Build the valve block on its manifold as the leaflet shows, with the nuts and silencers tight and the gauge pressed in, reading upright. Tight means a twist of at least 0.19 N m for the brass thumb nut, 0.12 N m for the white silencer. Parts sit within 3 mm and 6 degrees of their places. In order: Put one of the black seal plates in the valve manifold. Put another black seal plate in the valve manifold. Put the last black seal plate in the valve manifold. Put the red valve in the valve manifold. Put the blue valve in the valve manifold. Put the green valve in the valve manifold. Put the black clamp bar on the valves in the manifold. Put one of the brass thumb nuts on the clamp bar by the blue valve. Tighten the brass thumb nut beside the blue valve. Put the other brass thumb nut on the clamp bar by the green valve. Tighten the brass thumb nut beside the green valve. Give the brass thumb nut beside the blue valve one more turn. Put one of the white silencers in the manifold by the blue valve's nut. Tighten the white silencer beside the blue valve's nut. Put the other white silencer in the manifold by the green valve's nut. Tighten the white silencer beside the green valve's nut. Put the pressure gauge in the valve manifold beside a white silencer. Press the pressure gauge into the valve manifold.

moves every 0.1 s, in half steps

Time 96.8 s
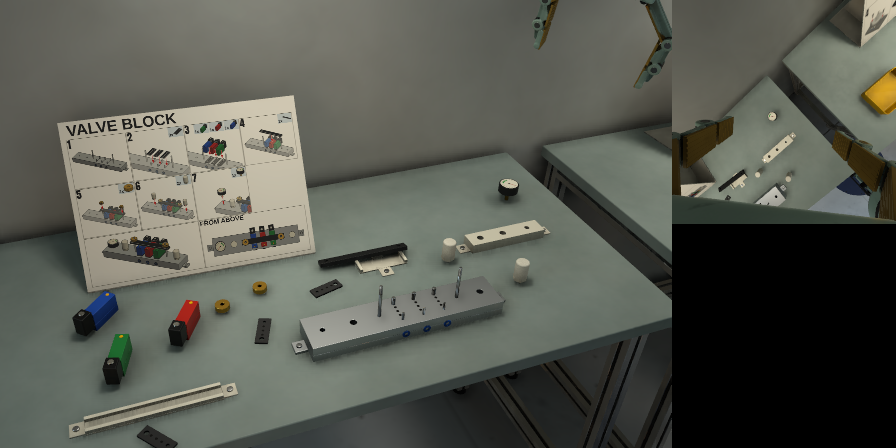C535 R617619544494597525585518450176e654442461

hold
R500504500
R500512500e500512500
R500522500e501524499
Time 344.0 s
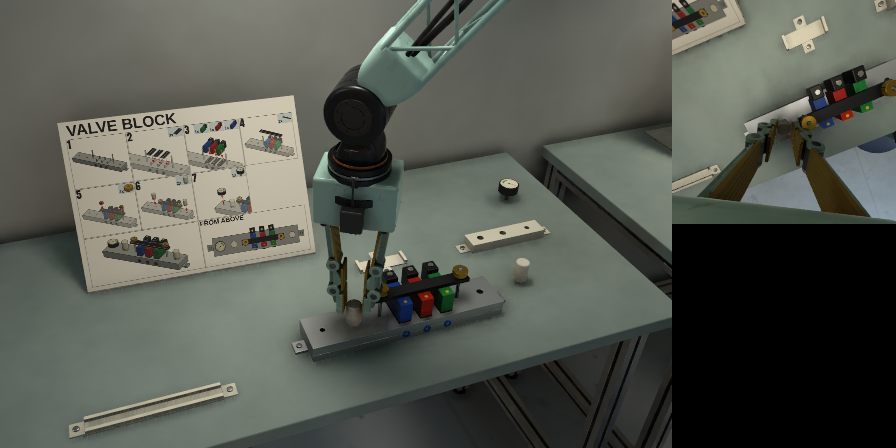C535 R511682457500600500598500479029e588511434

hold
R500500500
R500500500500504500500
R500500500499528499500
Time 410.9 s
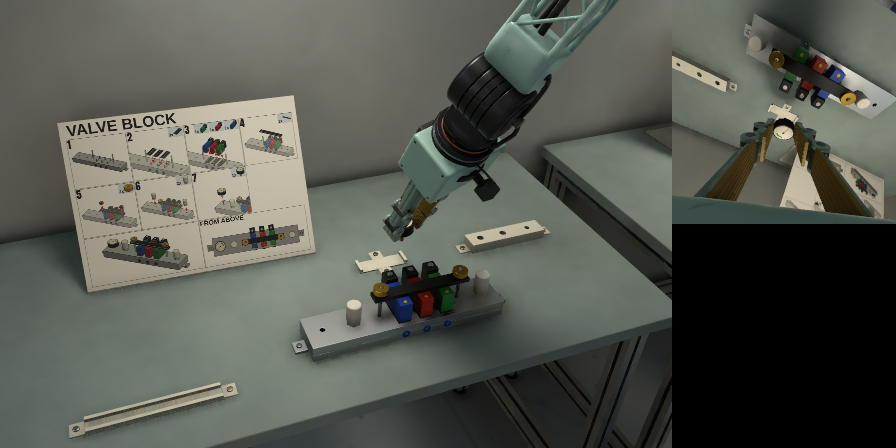C535 R531666486479588543419509441040e614495428

R429492424501528504500
R429492421500528506500
R429492424499530507500
R429490424499532507500
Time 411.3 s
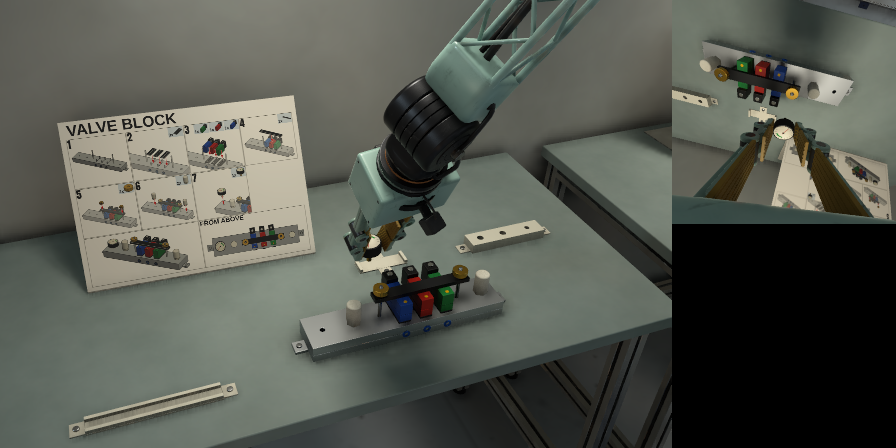C535 R518664471485587547409507459040e602500417

R429494424499534507500
R433500428497532508500
R442524439496528507500
R455550452497522506500
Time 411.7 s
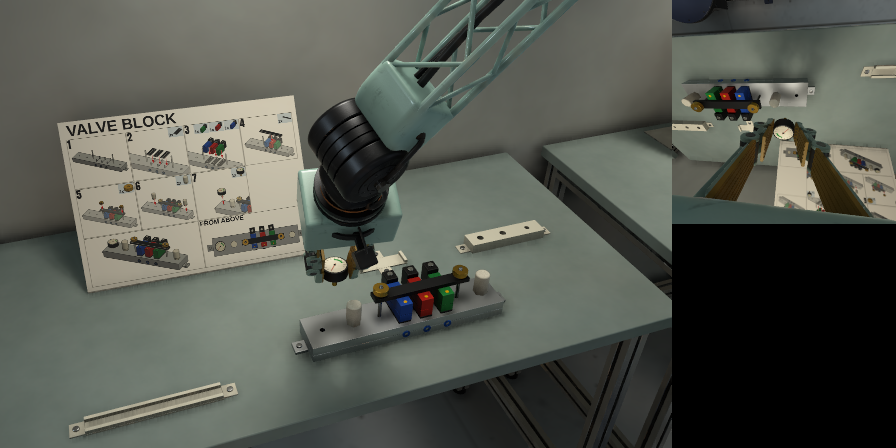C535 R502665453495587549401502486040e589507408

R472568475499512504500
R490568490499504504500
R499554501
R501538504
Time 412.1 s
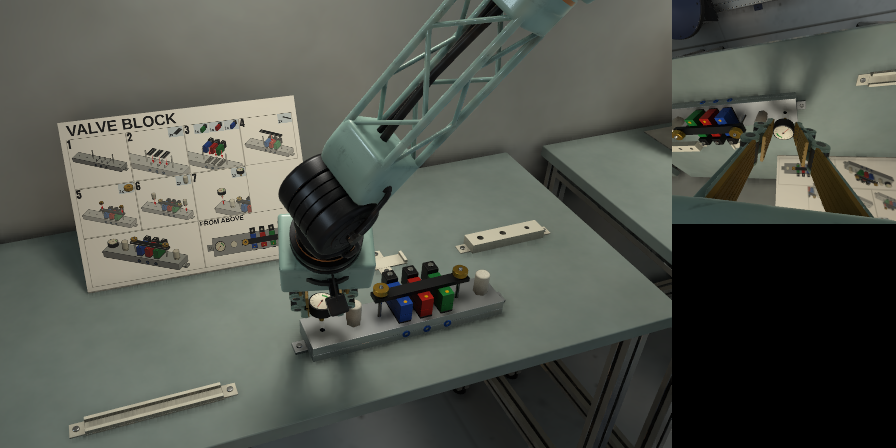C535 R498679449497587549400501493040e578516406

R503520503
R501510501
hold
hold
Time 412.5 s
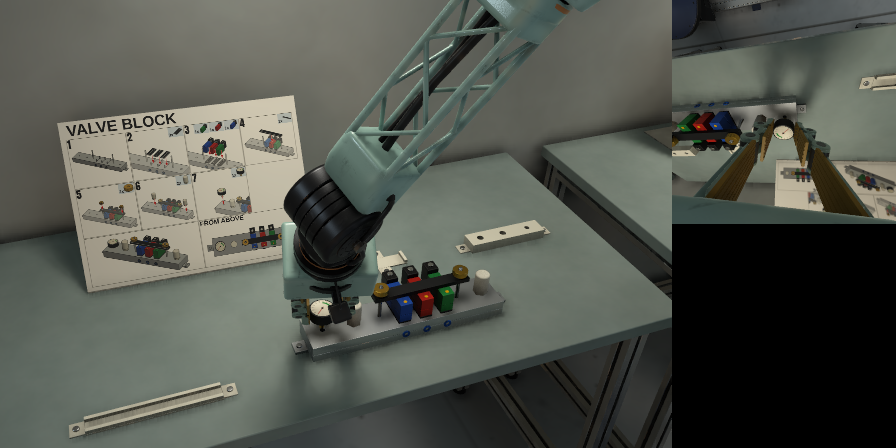C535 R498682449496588548400500492040e577517407

hold
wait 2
R500502500
R500504500
R500506500
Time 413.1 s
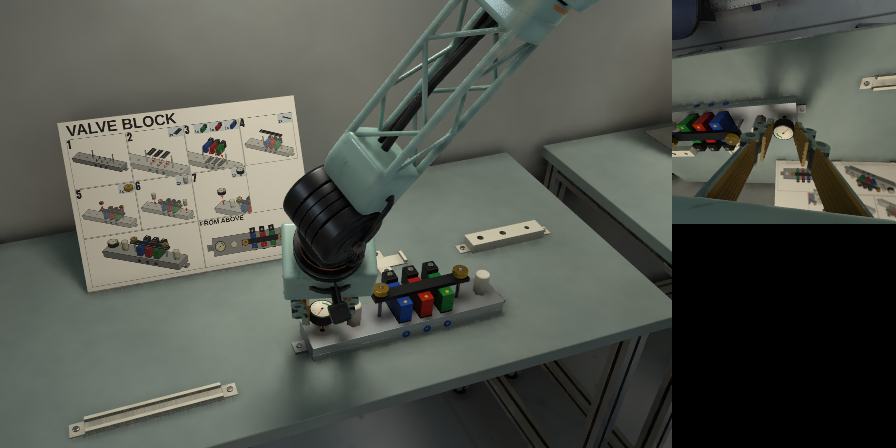C535 R498682449496588548400500492040e577517407

R500510500
R500514500
R500518500
R500522500
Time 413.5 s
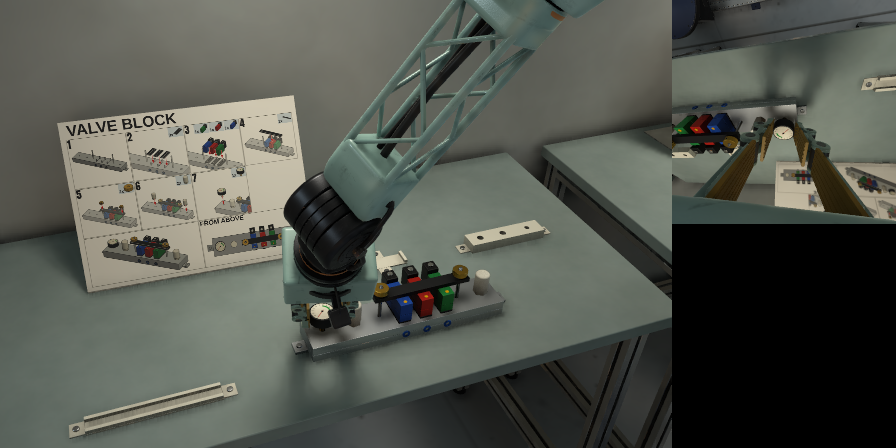C535 R498683449496587549400500492040e576518406

R500528500
R500532500
R500532500
R500528503497502497500
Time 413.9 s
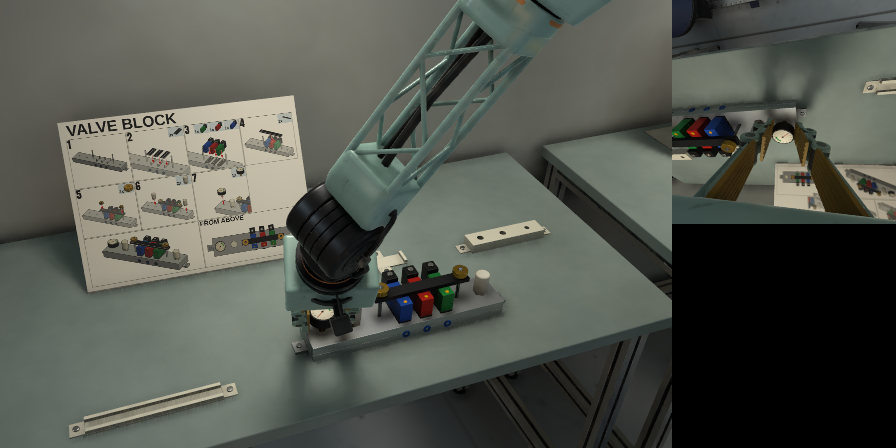C535 R498686449496587549400500492041e574519406

R500524503
R500520500
R500520500
hold
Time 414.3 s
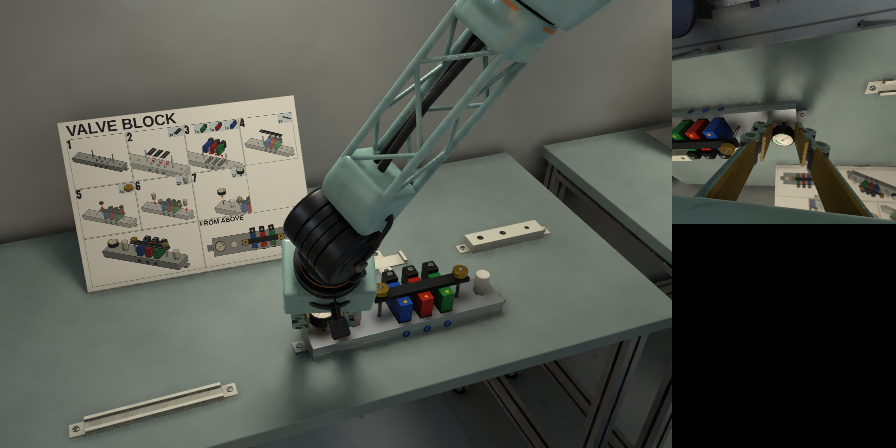C535 R498687449496587550400500493040e573520406

hold
R501518501
R501514501
R501510501
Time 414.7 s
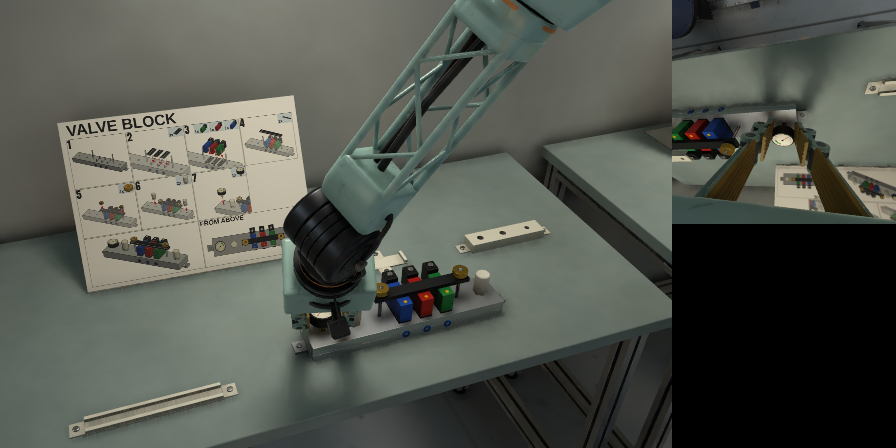C535 R498687449496587549400500493040e573520406

R501506501
R501500501
R501496501
R500494500
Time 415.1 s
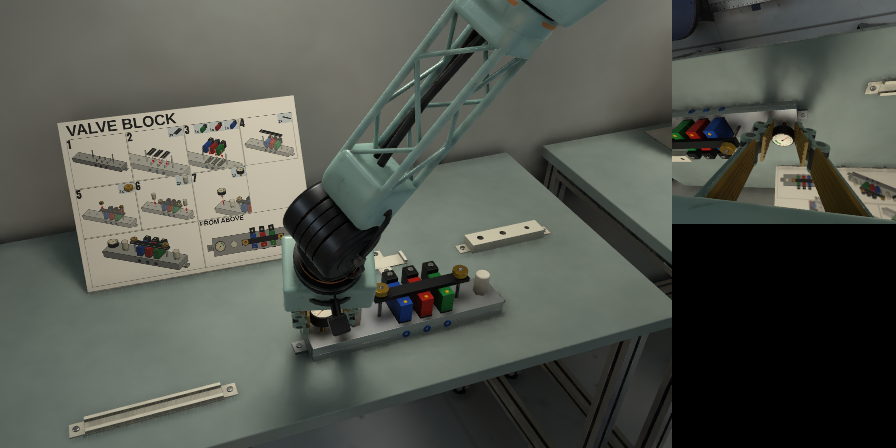C535 R498687449497588548400500492040e574520407

R500494500
hold
R499498501
hold
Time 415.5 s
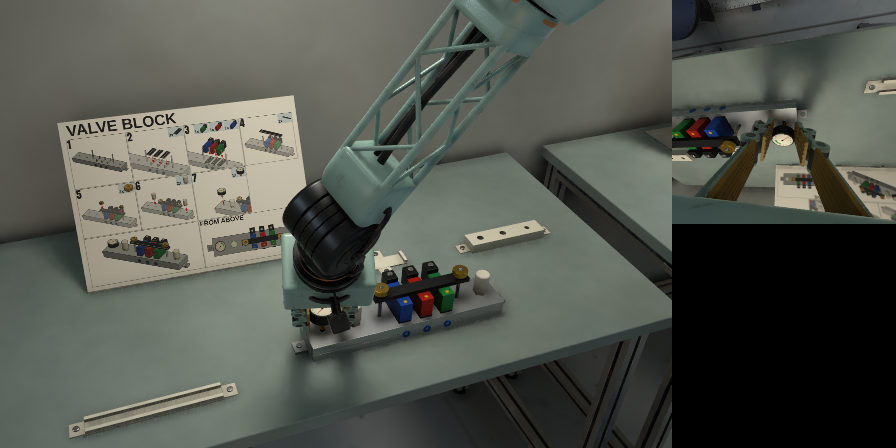C535 R498686449497588548400500492040e574519407

hold
hold
R501500499503500500500
R500500497504502499500
R499502499506504500500
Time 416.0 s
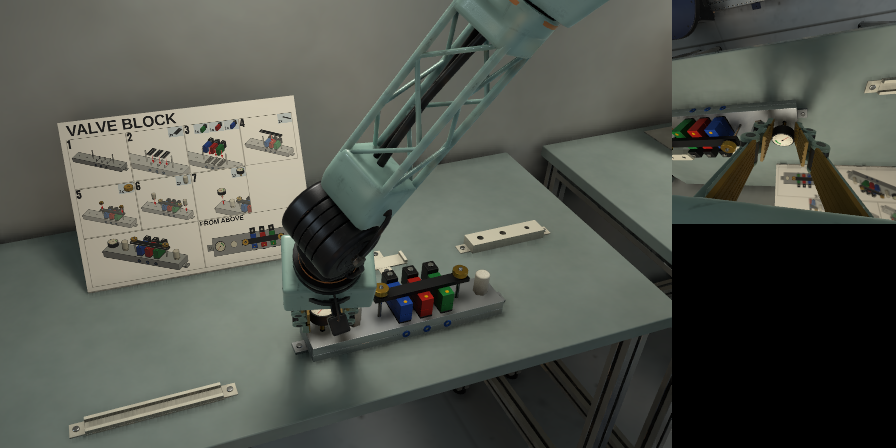C535 R498686449497587549400501493040e574520406

R497502500508506500500
R499502499510506499500
R500504497510504499500
R500506500508504500500
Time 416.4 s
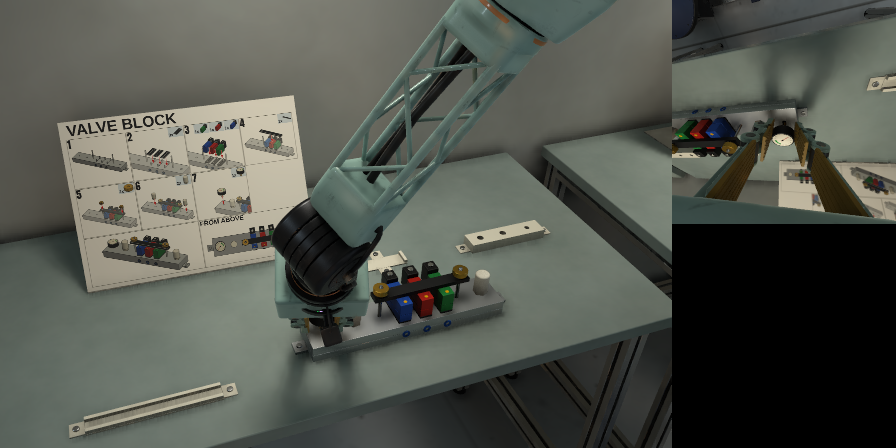C535 R498686449500584554400501497040e571523404

R500506500
R500506500
R500506500
hold
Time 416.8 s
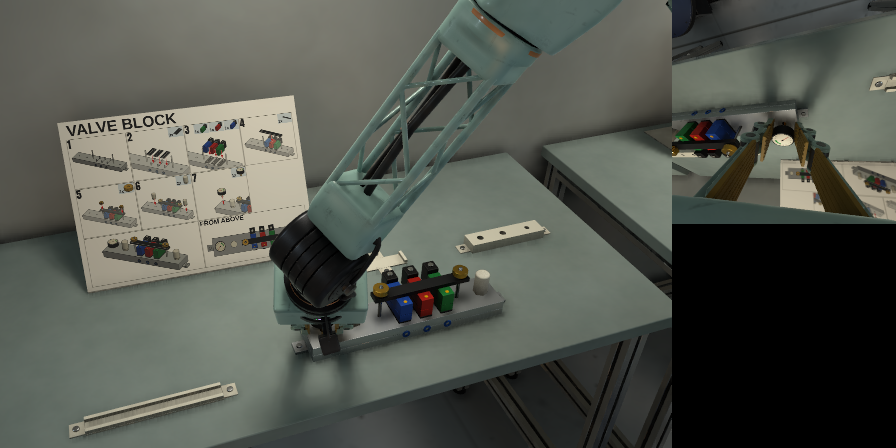C535 R498688449500583556400501498040e569524402

R500504500
hold
hold
hold
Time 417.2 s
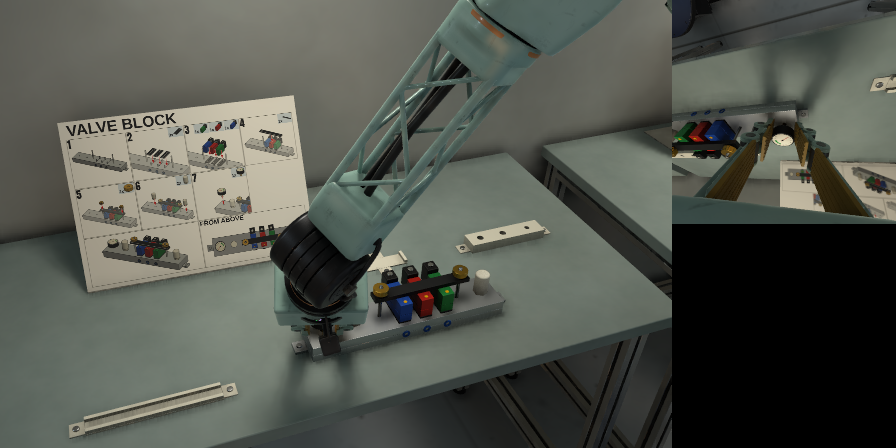C535 R498688449500583556400501498040e569524403

hold
R500502500
hold
R500502500
R500502500500500500510
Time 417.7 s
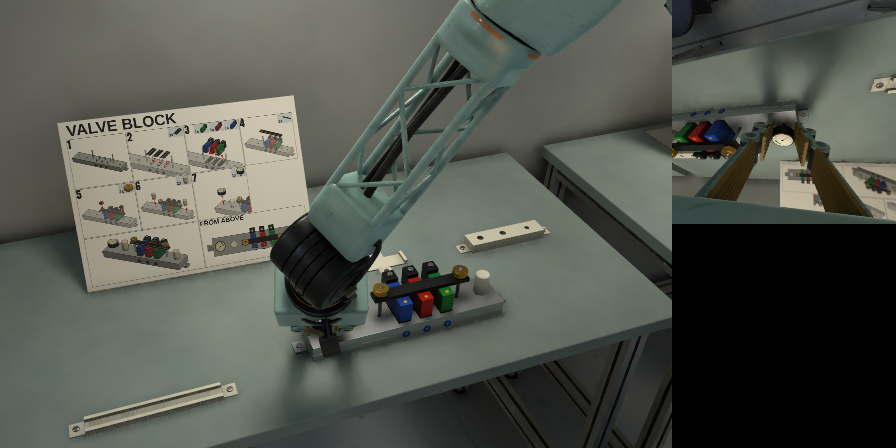C535 R498688449500583556400501498040e569524403

R500502500500500500505
hold
hold
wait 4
R500498500
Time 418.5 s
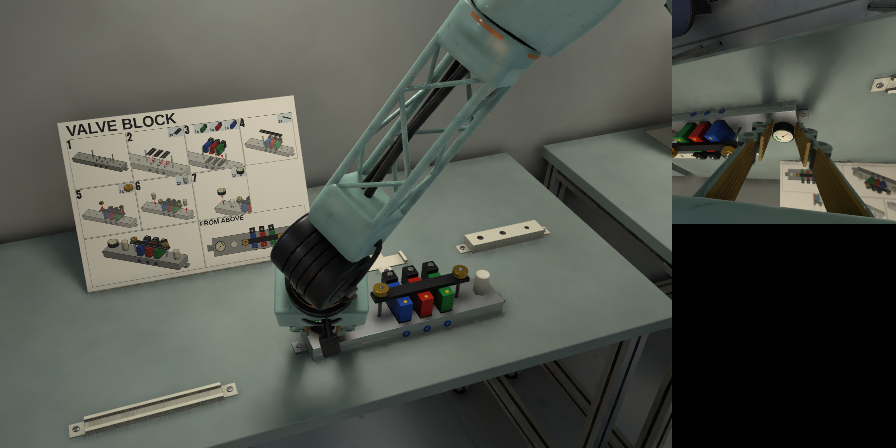C535 R498688449500583556400501498045e569524403

R500494500
R499492501
R499492501
hold
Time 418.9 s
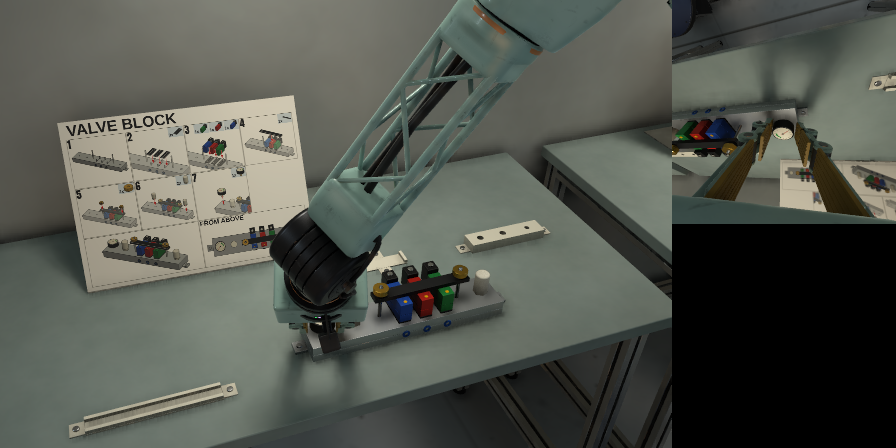C535 R498687449500583556400501498045e570523403

hold
R500500500500500500460
R500500500500500500460
R500500500500500500460
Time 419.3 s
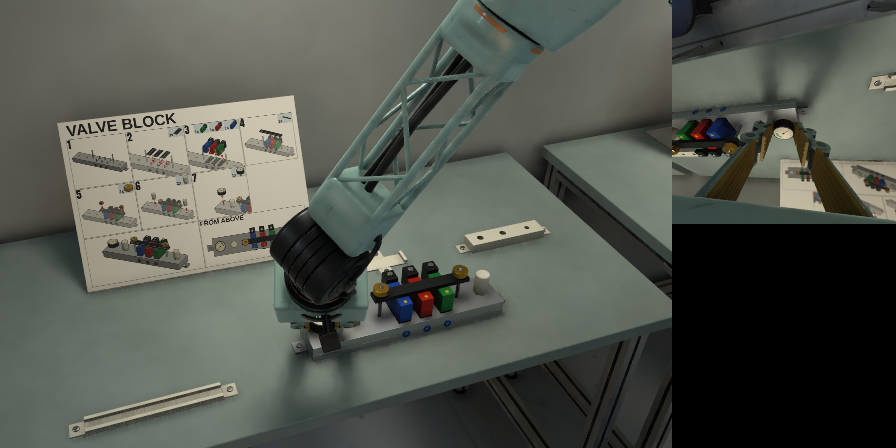C535 R498687449500583556400501498040e570523403

R500500500500500500490
R500500500500500500490
R501500501500494500490
R501500501500488500500
R501500501500486500500
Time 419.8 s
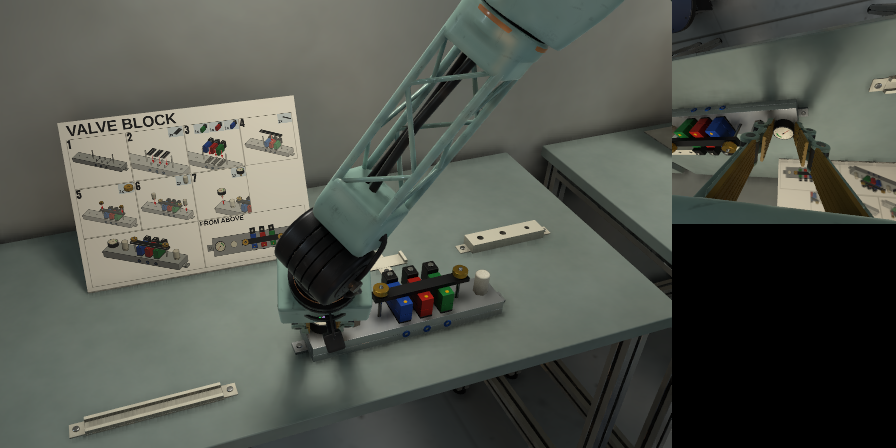C535 R498687449498583556400501494040e571522403

R501500501500484500500
R501500501499486499500
R500500500500488500500
R500500500500494500500
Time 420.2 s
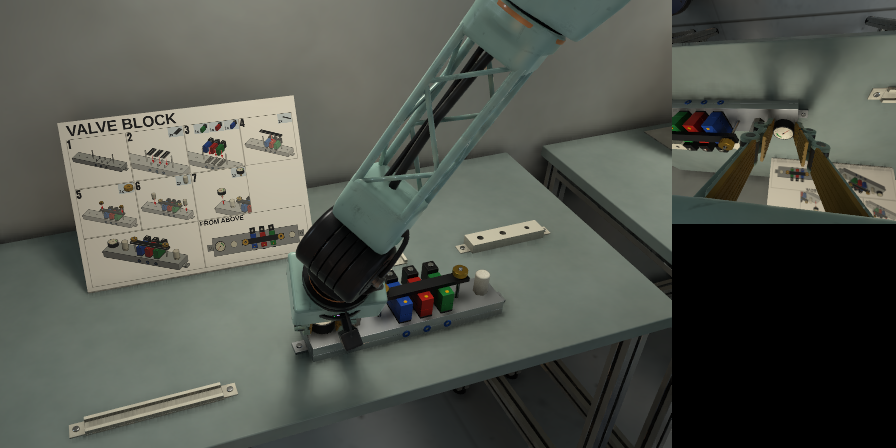C535 R499687449492583555401501484040e573520403

hold
hold
hold
hold
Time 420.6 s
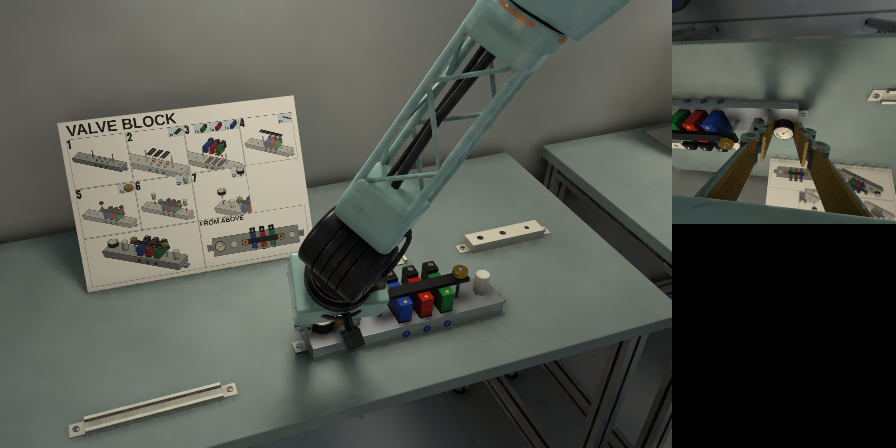C535 R499687449491583555402501483040e574520403

R500502500
hold
R500506500
R500508500
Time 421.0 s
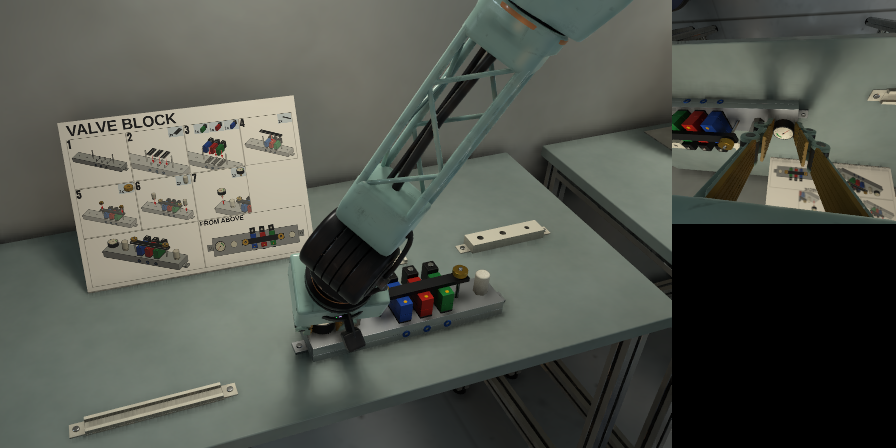C535 R499687449491582556402501482040e573520403

R500512500
R500516500
R499520501
R499520501
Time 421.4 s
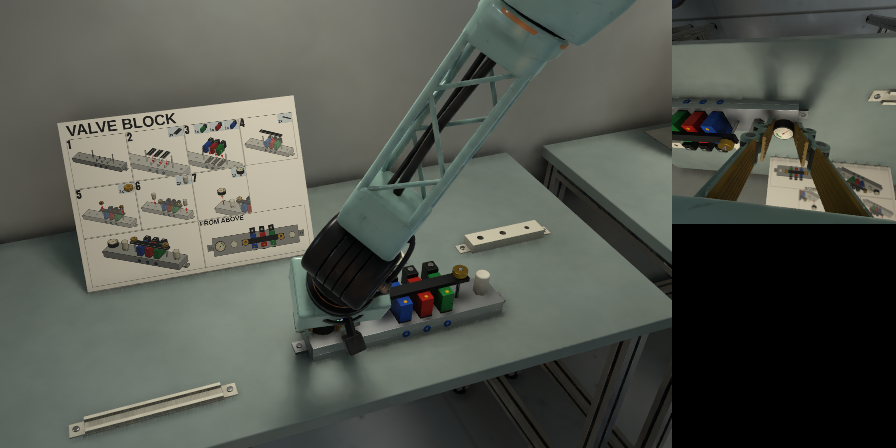C535 R499687449491582557402501483040e573521402

R499520501
R499522501
hold
R499520501
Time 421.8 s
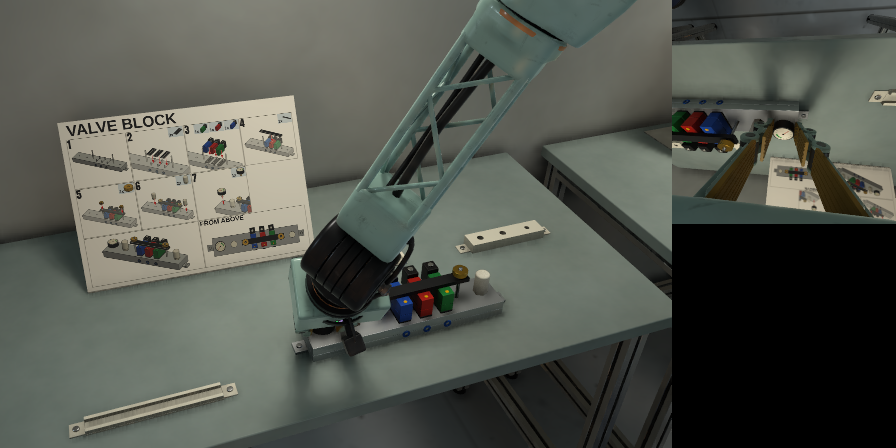C535 R499688449491582557402501483040e572521402

hold
hold
R499516501
R499514501
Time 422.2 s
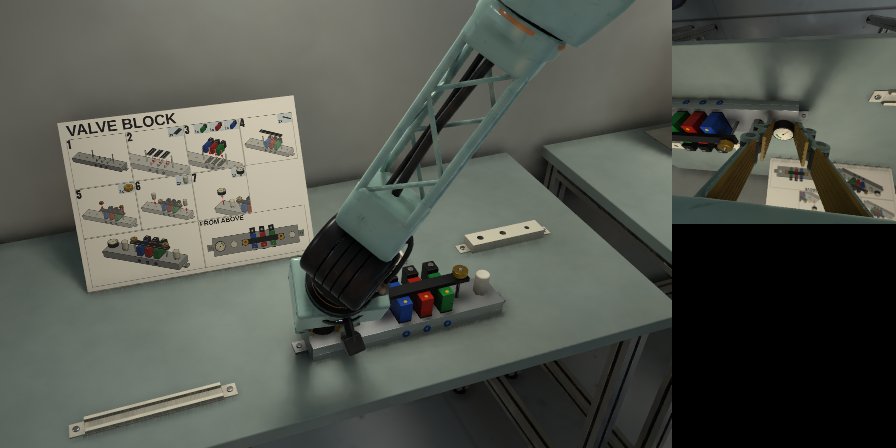C535 R499688449491582557402501483040e573521402

R499510501
R499504501
R499500501
R499494501
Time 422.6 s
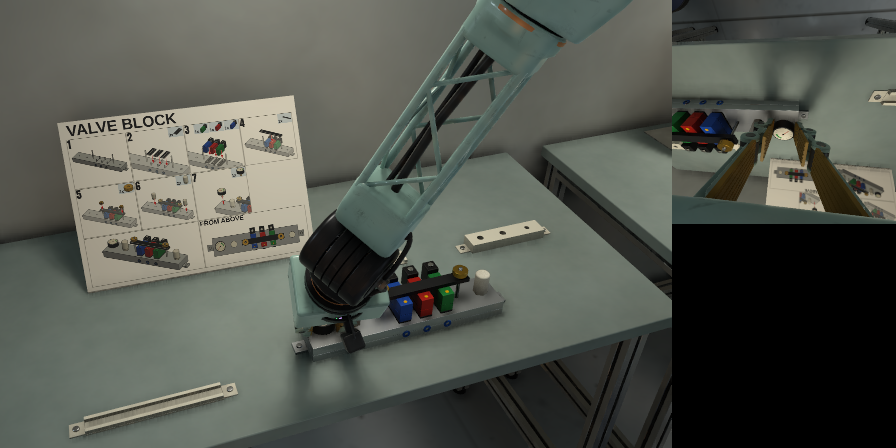C535 R499688449491583555402501483040e573521403

hold
R499492501
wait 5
R499496501
R499500501503498500510
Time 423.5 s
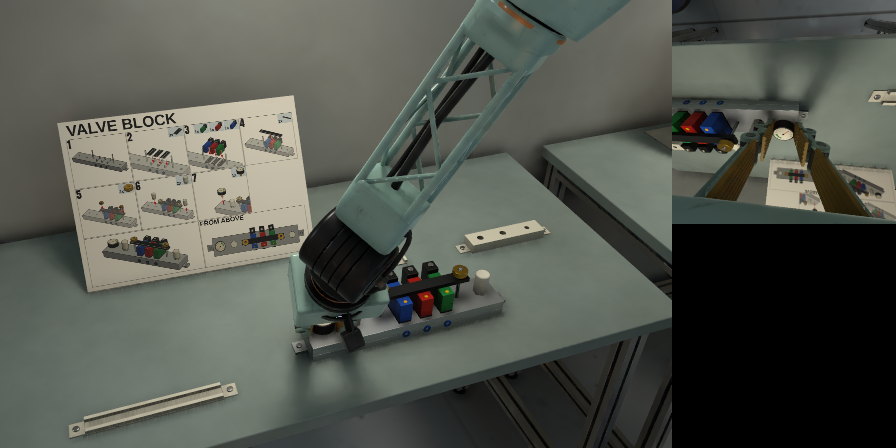C535 R499688449491583555402501483040e573520403

R499500501503498500507
R500500500500500500500
hold
hold
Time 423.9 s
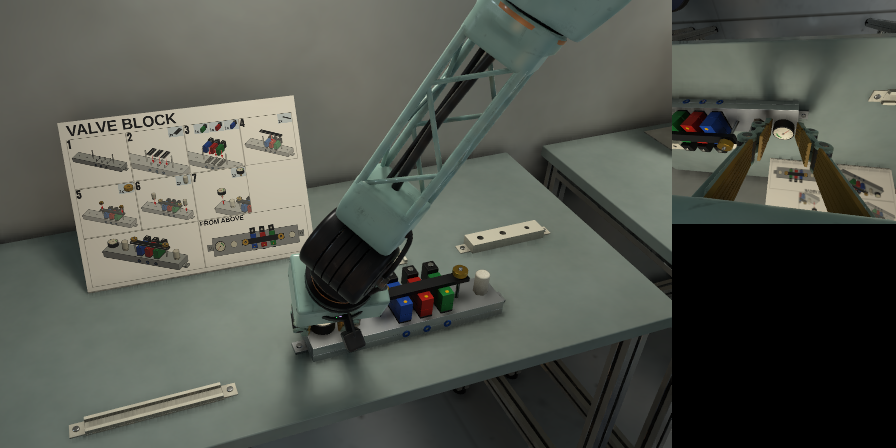C535 R499688449491583555402501482047e573520403

hold
R500494500
R500486500
R500470500
R500454497500500500533
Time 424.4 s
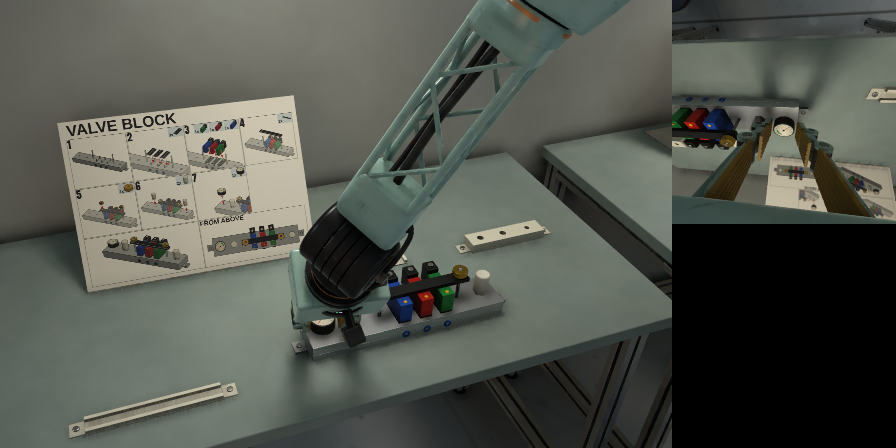C535 R499684449491583555402501482047e575518403

R501432490
R503418483
R504412476
R506414472
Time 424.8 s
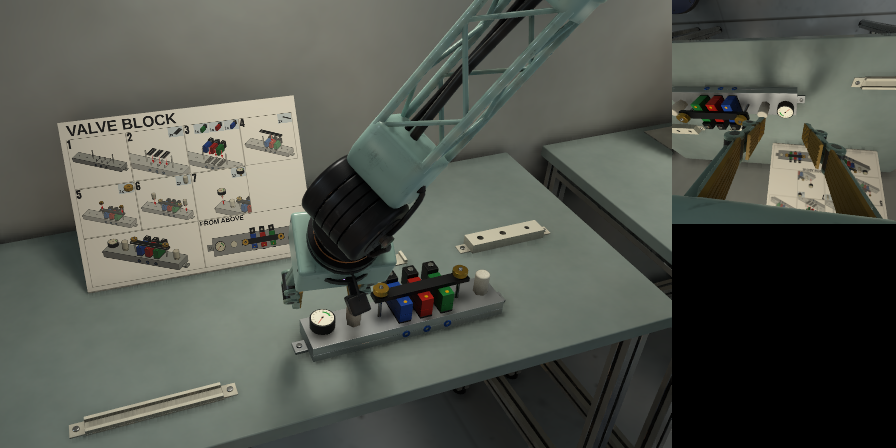C535 R499667446490583555402500482080e586509402

R504422470
R503432475
R501452482
R501468487
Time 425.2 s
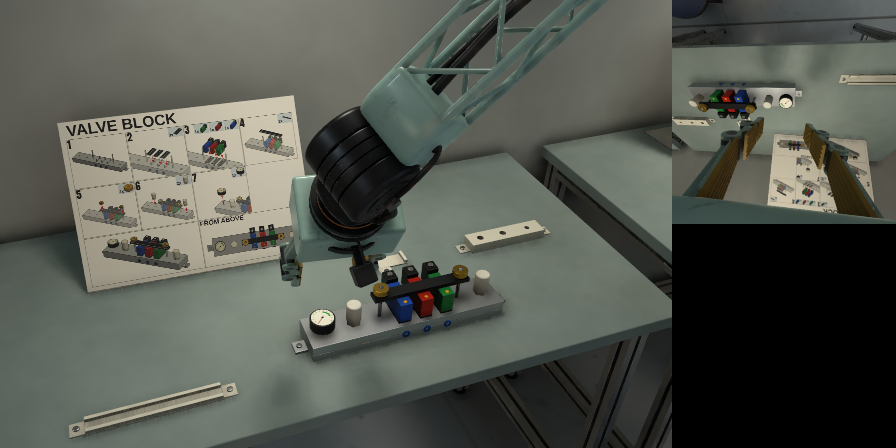C535 R500653441490583555402501482080e596503399

R499482493
R500492497
hold
R500500500
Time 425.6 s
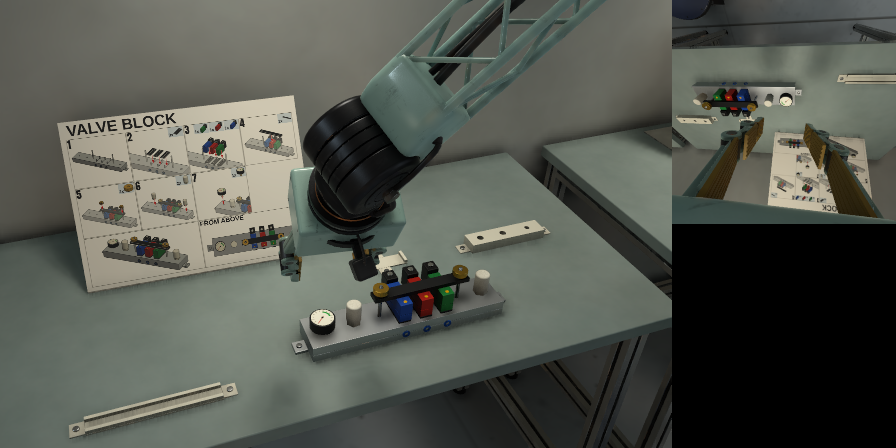C535 R500650440491583555402501482080e597503399

hold
hold
hold
hold
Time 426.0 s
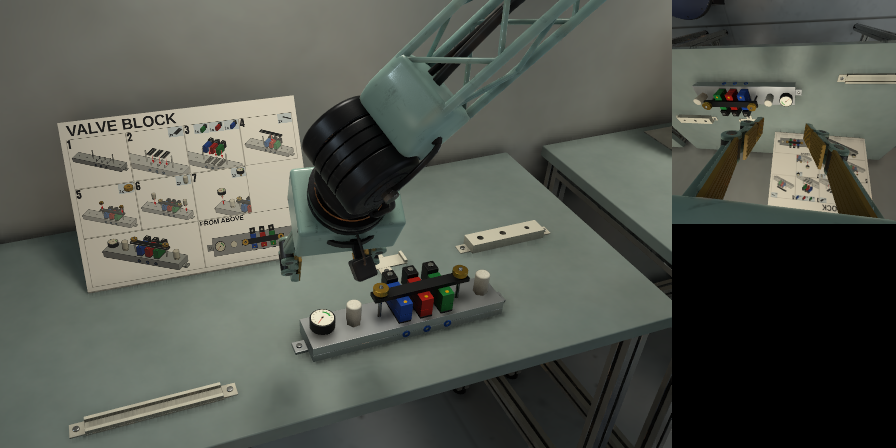C535 R500650439491583555402501482080e597503399

hold
hold
hold
hold
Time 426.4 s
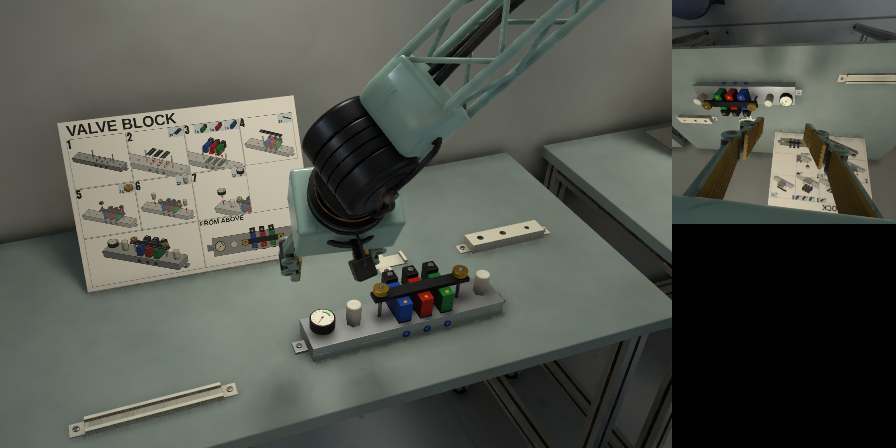C535 R500650440491583555402501482080e597503399

done
